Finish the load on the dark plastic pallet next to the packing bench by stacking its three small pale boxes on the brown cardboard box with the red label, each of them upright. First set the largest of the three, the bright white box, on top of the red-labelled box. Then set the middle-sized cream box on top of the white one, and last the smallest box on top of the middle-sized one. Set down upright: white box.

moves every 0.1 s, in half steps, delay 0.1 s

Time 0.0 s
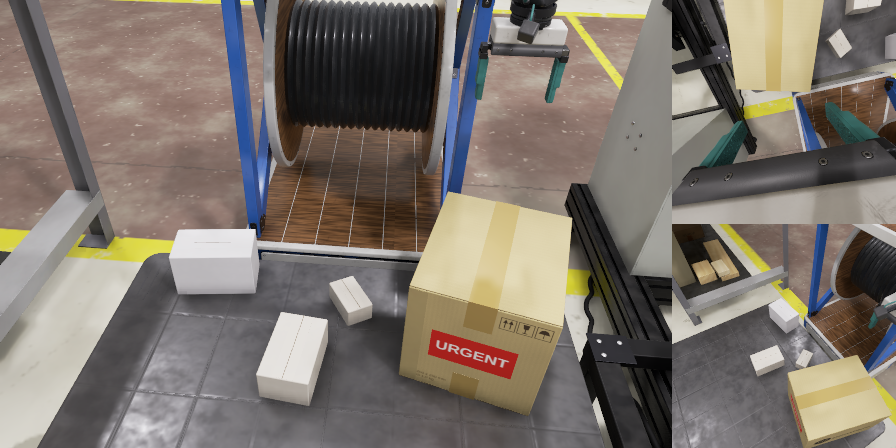C538 R576601471500600500401500511110

hold
R487496497
R468490494
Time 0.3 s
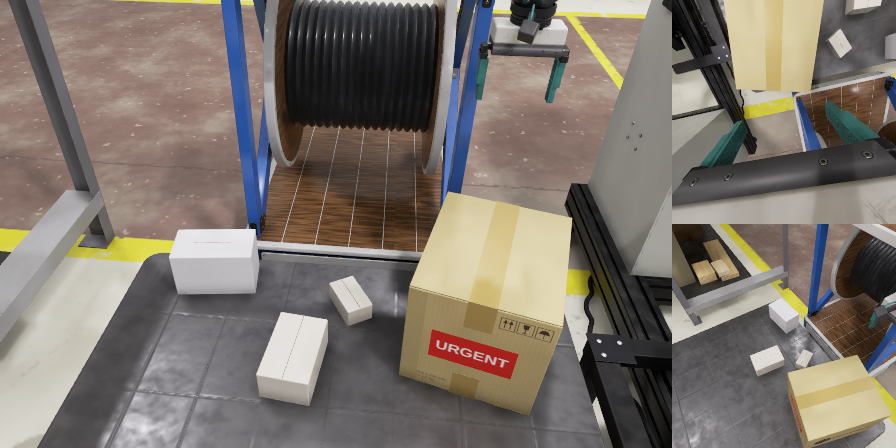C538 R576601471500600500401500511110

R442500487500504500500
R420518480500508500500
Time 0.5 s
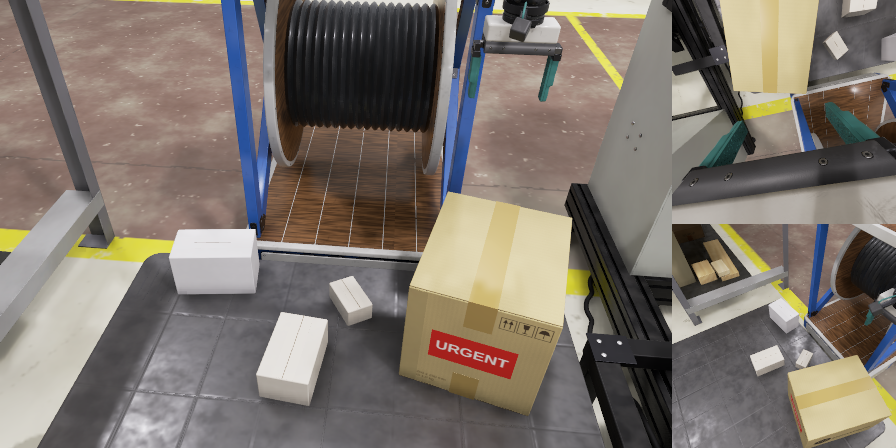C538 R571600470500600500401500512110

R408534478500514500500
R406542479500518500500
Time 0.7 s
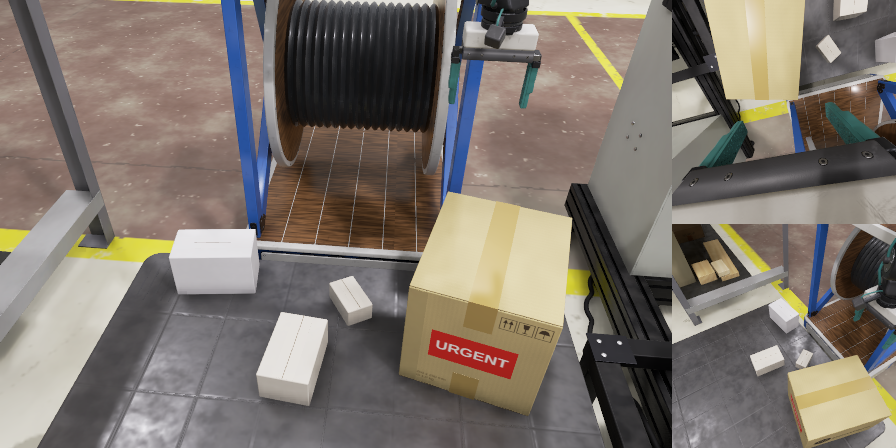C538 R561603467500600500401500516110

R408546478500522500500
R409550477500526500500
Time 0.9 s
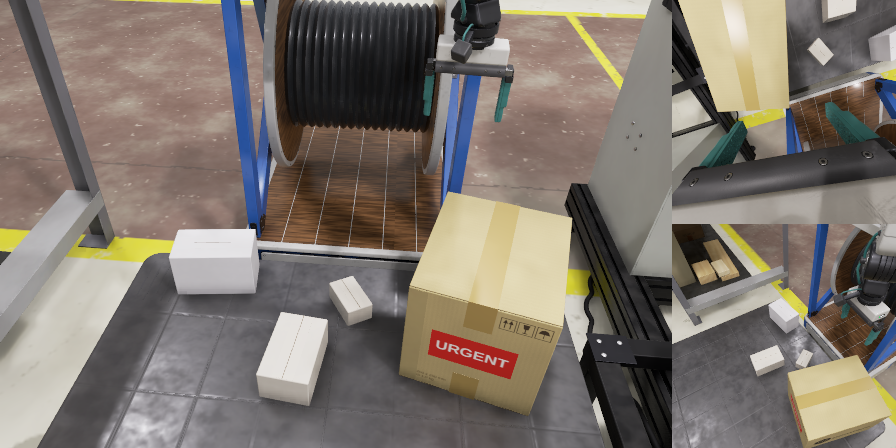C538 R551608465500600500403500524110

R409550479498530501500
R409550479498532501500
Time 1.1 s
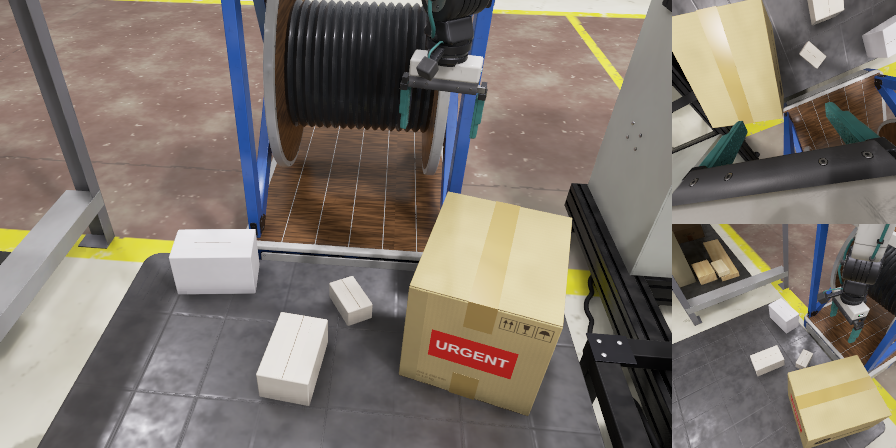C538 R540614462501600500406500534110

R409552484500532500500
R409554488500530500500
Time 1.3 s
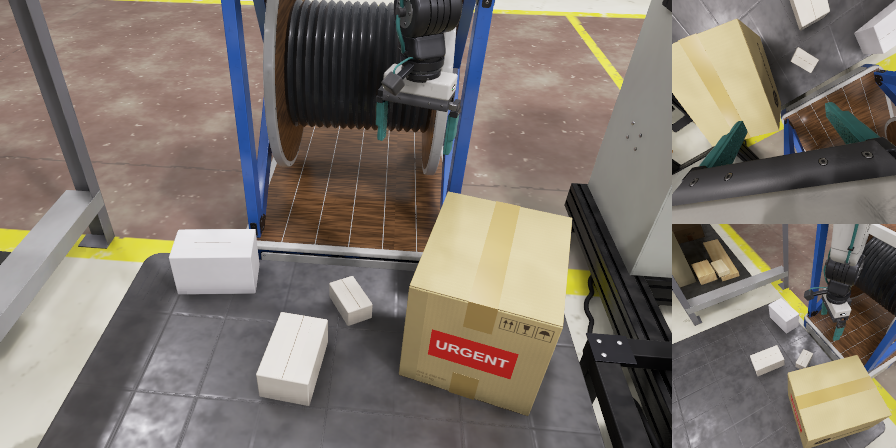C538 R530619460501600500411500545110

R408554491499530503500
R408554496499532503500
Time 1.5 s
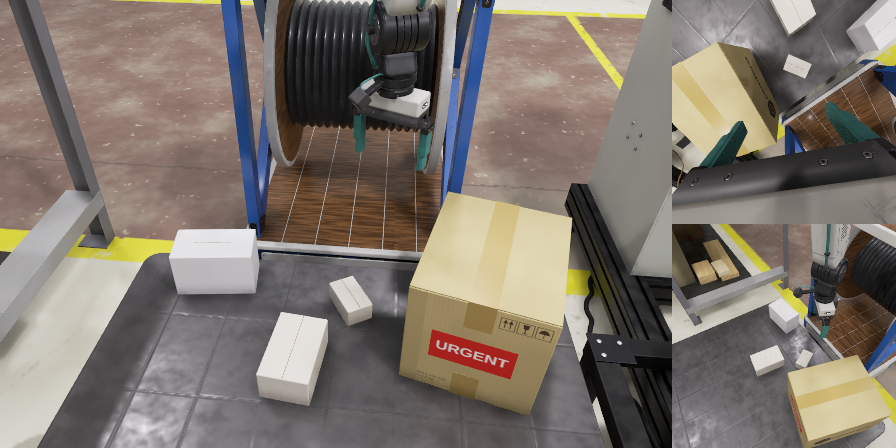C538 R520626459501600500417500555110

R408554500498532501500
R409554506500530500500
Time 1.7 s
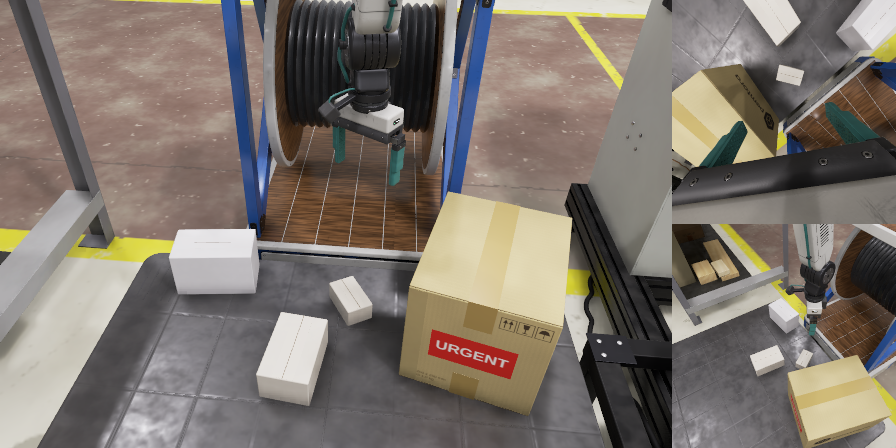C538 R509632459500600500425500566110

R409552511501530502500
R410552513499530503500
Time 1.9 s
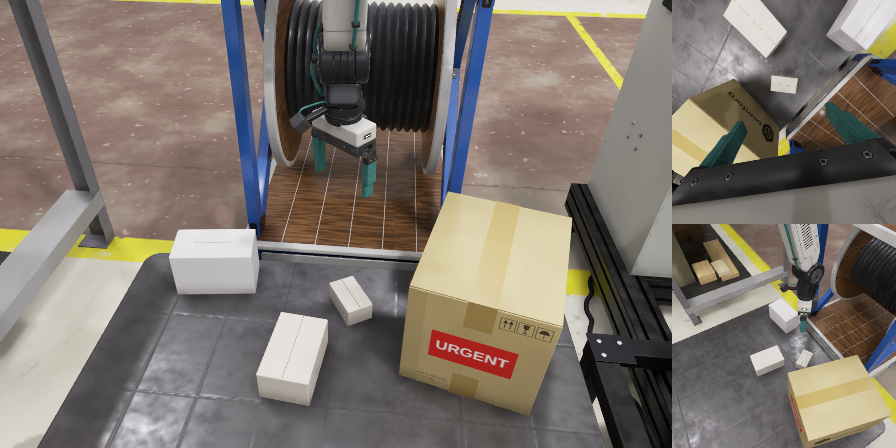C538 R499638459501600500433500574110

R410554517498530501500
R411554523500532500500
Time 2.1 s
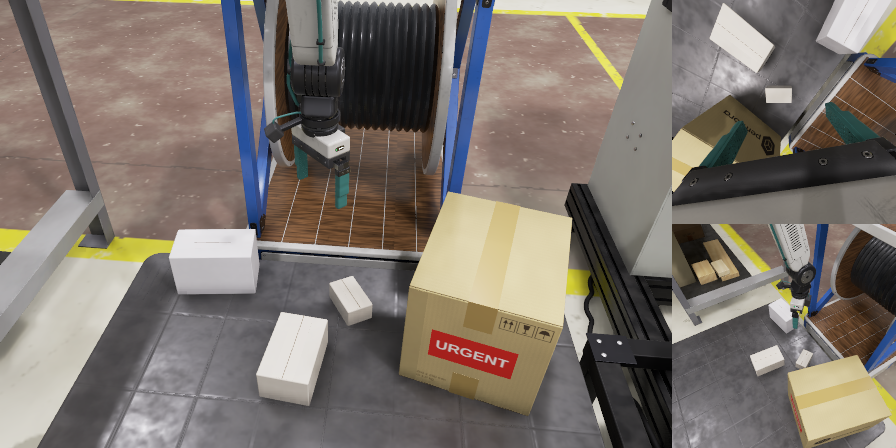C538 R489644461500600500442500581110

R412552530500532500500
R411550532501530502500
